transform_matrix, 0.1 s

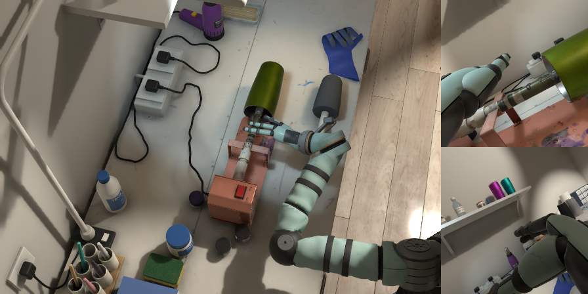R 496 -115 308, 33 94 -5, 91 -30 29, 81, tips 13 -10 103, 18 89 104, 3 89 105. L 671 310 87, 53 16 -83, -53 -70 -47, 23, tips 47 -87 62, 22 -119 83, 3 -127 88. Camera -51 797 1566, 45 -20 -87, -50 -87 -5
right matrix: -0.258 0.909 0.328 0.496 0.139 -0.301 0.943 -0.115 0.956 0.289 -0.049 0.308; gripper: 0.081; thumb: 0.013 -0.010 0.103; index: 0.018 0.089 0.104; middle: 0.003 0.089 0.105
left matrix: 0.660 -0.531 0.531 0.671 -0.693 -0.703 0.159 0.310 0.288 -0.473 -0.832 0.087; gripper: 0.023; thumb: 0.047 -0.087 0.062; index: 0.022 -0.119 0.083; middle: 0.003 -0.127 0.088

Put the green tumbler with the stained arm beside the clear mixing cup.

right matrix: -0.258 0.909 0.328 0.496 0.138 -0.302 0.943 -0.115 0.956 0.289 -0.048 0.308
left matrix: 0.661 -0.531 0.530 0.673 -0.693 -0.703 0.159 0.320 0.288 -0.473 -0.833 0.107; gripper: 0.024; thumb: 0.047 -0.087 0.063; index: 0.023 -0.121 0.080; middle: 0.003 -0.129 0.085
